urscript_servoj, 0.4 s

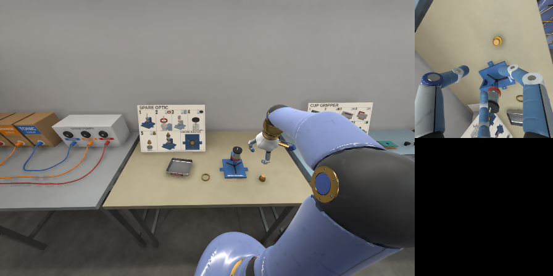R joints 71 4 59 109 -7 52 -127, 482 -118 1030, 28 -11 -95, -44 87 -23, 62, tips 0 -39 146, 34 19 146, -34 20 146. Torso joints 456. Base. Camera 25 149 1492, 78 -2 -62, -3 -100 0
servoj([1.2383, 0.0661, 1.0247, 1.9023, -0.1262, 0.9059, -2.2228])
rq_move(143)
set_thumb([0.000, -0.039, 0.146])
set_index([0.034, 0.019, 0.146])
set_middle([-0.034, 0.020, 0.146])
set_torso([0.456])
set_base([0.000, 0.000, 0.0000])

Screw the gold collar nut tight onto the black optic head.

servoj([1.2923, 0.0809, 0.9584, 2.1695, -0.1551, 0.5163, -2.5613])
set_index([0.033, 0.019, 0.146])
set_middle([-0.034, 0.019, 0.146])
set_base([0.000, 0.000, -0.0001])
